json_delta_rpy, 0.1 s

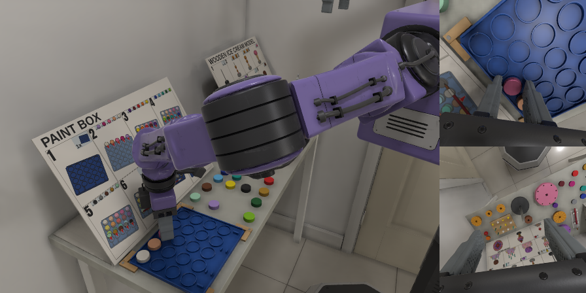R 381 -187 1215, 0 0 -100, 0 100 0, 94. L 395 468 806, 0 0 -100, -87 50 0, 34. Base. Camera -70 778 1335, 60 -63 -50, -73 -69 0

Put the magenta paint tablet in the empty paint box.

{"left": {"position": {"x": -0.4, "y": -5.5, "z": 7.2}}}
